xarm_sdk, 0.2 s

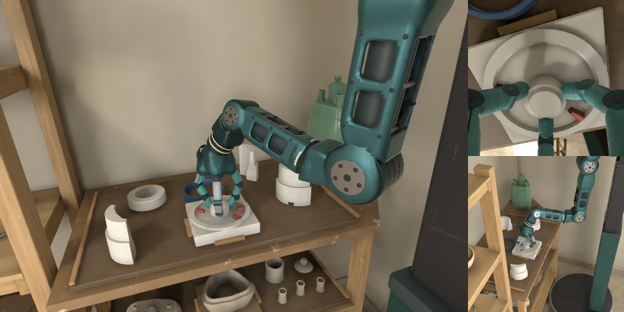R 392 159 61, -1 1 -100, -74 -67 0, 40, tips 0 -30 151, 24 14 151, -23 13 150. Base. Camera -229 316 449, 88 -28 -38, -33 -94 -5
arm.set_servo_cartesian([391.6, 159.0, 60.6, -179.9, 0.6, -48.1])
arm.set_gripper_position(229)
arm.move_thumb(0.0, -29.9, 150.8)
arm.move_index(24.3, 14.0, 150.6)
arm.move_middle(-23.2, 13.4, 150.2)
base.move(0.0, 0.0, 0.0)

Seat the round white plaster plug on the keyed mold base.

arm.set_servo_cartesian([391.9, 159.3, 58.9, -180.0, 0.6, -48.0])
arm.set_gripper_position(145)
arm.move_thumb(0.0, -19.9, 147.8)
arm.move_index(11.3, 5.0, 145.1)
arm.move_middle(-11.2, 6.4, 145.2)
